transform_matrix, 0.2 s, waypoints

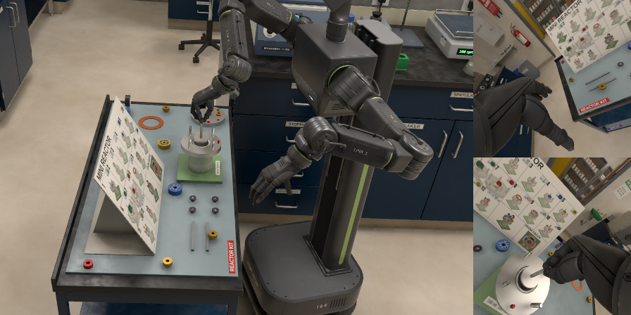R 491 46 215, 0 0 -100, 97 -24 0, 0, tips 13 33 104, 20 41 105, 5 46 105, -8 34 50, -18 34 46. L 429 509 267, 0 0 -100, -100 0 0, 81, tips 13 10 103, 18 -89 104, 3 -90 105, -11 -90 102, -24 -88 86. Base. Camera 903 1522 1146, -28 -77 -57, -95 29 8
right matrix: 0.242 0.970 0.000 0.491 0.970 -0.242 -0.005 0.046 -0.005 0.001 -1.000 0.215; gripper: 0.000; thumb: 0.013 0.033 0.104; index: 0.020 0.041 0.105; middle: 0.005 0.046 0.105; ring: -0.008 0.034 0.050; little: -0.018 0.034 0.046
left matrix: 0.004 -1.000 -0.001 0.429 -1.000 -0.004 0.001 0.509 -0.001 0.001 -1.000 0.267; gripper: 0.081; thumb: 0.013 0.010 0.103; index: 0.018 -0.089 0.104; middle: 0.003 -0.090 0.105; ring: -0.011 -0.090 0.102; little: -0.024 -0.088 0.086
base: 0.000 0.000 0.000

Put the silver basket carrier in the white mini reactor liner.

right matrix: 0.241 0.970 0.001 0.490 0.970 -0.241 -0.012 0.045 -0.012 0.003 -1.000 0.205; thumb: 0.013 0.039 0.103; index: 0.020 0.042 0.105; middle: 0.005 0.043 0.104
left matrix: 0.007 -1.000 0.003 0.429 -1.000 -0.007 -0.006 0.508 0.006 -0.003 -1.000 0.267
